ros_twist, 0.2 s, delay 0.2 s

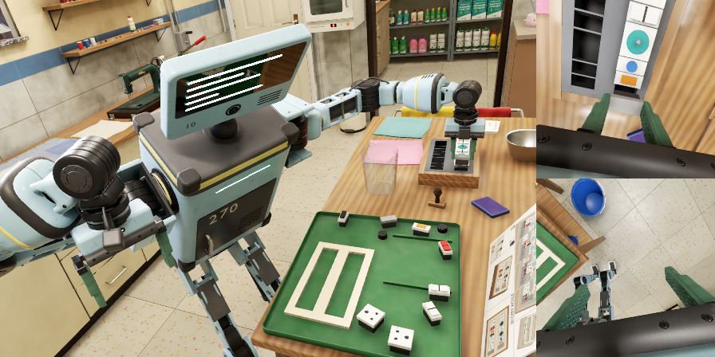R 380 -359 337, 0 0 -100, 0 -100 0, 110. L 363 709 99, -1 1 -100, 89 45 0, 44. Base. Camera 947 -443 757, -73 49 -48, 62 77 -16

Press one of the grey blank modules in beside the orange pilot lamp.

right_twist: {linear: {x: 0.000, y: 0.000, z: 0.000}, angular: {x: 0.00, y: 0.00, z: 0.00}}
right_gripper: {position: 0.110}
left_twist: {linear: {x: 0.000, y: 0.002, z: -0.006}, angular: {x: 0.00, y: 0.00, z: 0.00}}
left_gripper: {position: 0.034}
cmd_vel: {linear: {x: 0.000, y: 0.000}, angular: {z: 0.00}}
